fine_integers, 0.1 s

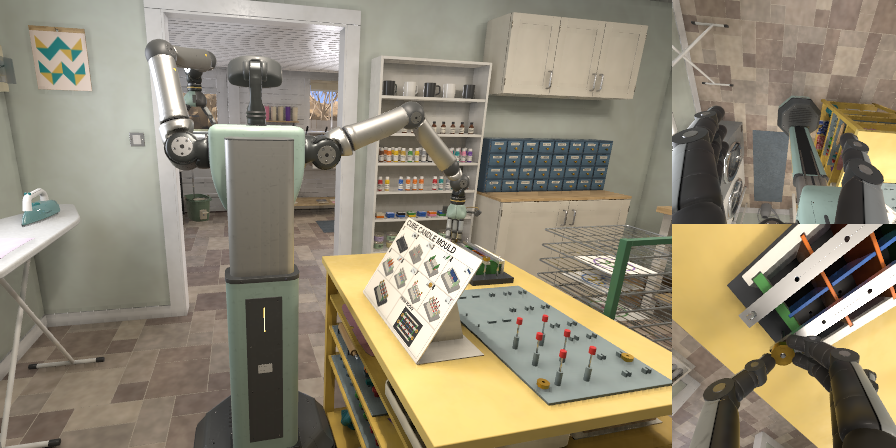R 93 -809 946, -1 0 -100, -84 54 1, 17, tips 0 -19 145, 23 12 145, 0 16 146, -23 93 137. L 508 226 1361, 0 0 -100, 0 -100 0, 126, tips 0 76 145, 23 -74 147, 0 -74 147, -23 -74 147. Base. Camera -1349 66 1432, 94 -23 -26, -24 -97 3
9290,-80898,94599,14959,-27476,-103,1726,0,-1858,14477,2303,1196,14516,0,1638,14618,-2303,9266,13745,50808,22598,136129,-31405,0,3,12610,0,7574,14486,2303,-7408,14653,0,-7408,14653,-2303,-7408,14653,0,0,0

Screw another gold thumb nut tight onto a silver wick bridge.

9447,-81271,94582,8267,-30184,-167,280,0,-729,14042,2303,805,14361,0,831,14333,-2303,8754,14097,50810,22580,136113,-31400,-1,5,12610,0,7574,14486,2303,-7408,14653,0,-7408,14653,-2303,-7408,14653,-16,-16,-1
